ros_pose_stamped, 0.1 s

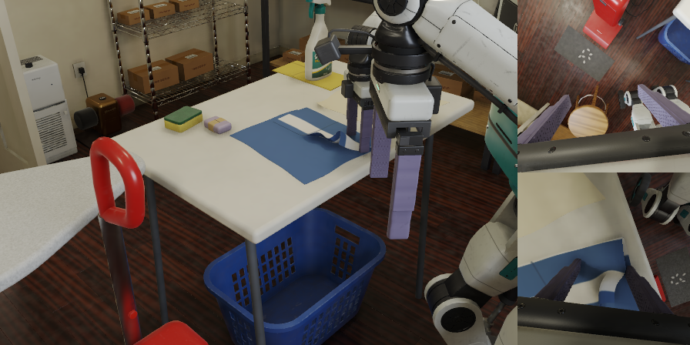R 355 -332 15, 0 1 -100, -21 98 1, 86. L 419 336 282, 0 0 -100, 0 -100 0, 128. Camera 561 944 687, 3 -86 -51, -100 -2 -3
right_pose: {position: {x: 0.3554, y: -0.3320, z: 0.0148}, orientation: {x: -0.104, y: 0.995, z: 0.006, w: 0.000}}
right_gripper: {position: 0.0857}
left_pose: {position: {x: 0.4190, y: 0.3359, z: 0.2819}, orientation: {x: 1.000, y: 0.001, z: 0.000, w: 0.001}}
left_gripper: {position: 0.1280}

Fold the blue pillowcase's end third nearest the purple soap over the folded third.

right_pose: {position: {x: 0.3544, y: -0.3318, z: 0.0208}, orientation: {x: -0.104, y: 0.995, z: 0.007, w: -0.001}}
right_gripper: {position: 0.0858}
left_pose: {position: {x: 0.4192, y: 0.3358, z: 0.2819}, orientation: {x: 1.000, y: 0.001, z: 0.000, w: 0.000}}
